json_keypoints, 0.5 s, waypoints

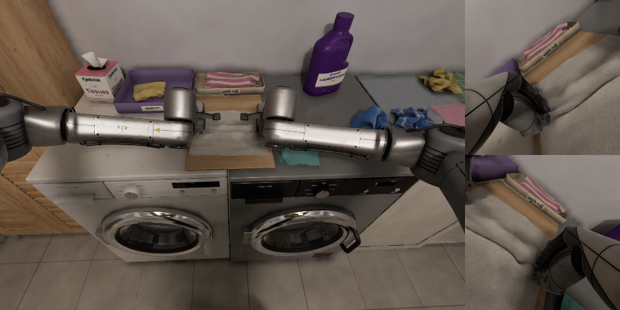R 698 -98 21, 5 0 -100, 100 1 5, 11, tips 17 42 132, 24 69 135, 7 70 135, -11 67 131. L 707 110 20, 8 0 -100, -100 -1 -8, 0, tips 18 -47 132, 24 -62 134, 6 -62 134, -11 -59 131. Base. Head 0 49. Camera 133 0 548, 66 0 -75, 0 -100 0
{"right": {"points": [691.6, -98.2, 141.0, 682.3, -97.8, 20.3, 713.7, -97.6, 22.0], "thumb": [17.3, 41.9, 132.1], "index": [24.3, 68.8, 134.8], "middle": [6.5, 70.2, 134.8], "ring": [-11.2, 67.0, 131.4]}, "left": {"points": [697.1, 110.8, 140.0, 697.0, 110.2, 19.6, 716.9, 110.3, 21.2], "thumb": [18.2, -47.1, 131.5], "index": [23.8, -61.8, 134.4], "middle": [5.9, -61.8, 134.3], "ring": [-11.2, -58.7, 131.2]}, "base": [0.0, 0.0, 0.000], "head": [0.000, 0.851]}

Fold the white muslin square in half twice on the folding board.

{"right": {"points": [695.9, -98.7, 137.5, 691.6, -98.4, 17.1, 712.8, -98.2, 18.2], "thumb": [16.9, 50.9, 129.6], "index": [24.1, 62.4, 132.8], "middle": [6.5, 66.2, 134.1], "ring": [-11.2, 66.2, 131.4]}, "left": {"points": [697.1, 111.0, 134.8, 696.1, 110.7, 14.4, 716.0, 110.8, 15.9], "thumb": [18.2, -59.2, 126.5], "index": [22.8, -53.4, 131.5], "middle": [6.6, -59.0, 132.8], "ring": [-11.2, -58.6, 131.2]}, "base": [0.0, -0.2, 0.000]}
